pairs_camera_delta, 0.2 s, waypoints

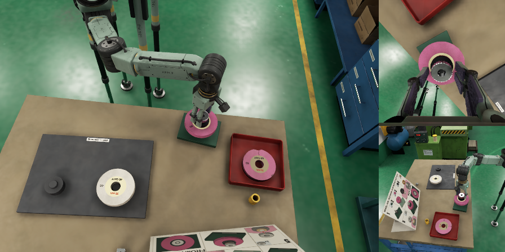R 47 -40 974, -7 49 87, -66 63 -41, 58. Camera 951, 7 -49 -87

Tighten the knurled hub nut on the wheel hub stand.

rotation rx=+0.1 ry=-1.0 rz=-1.7
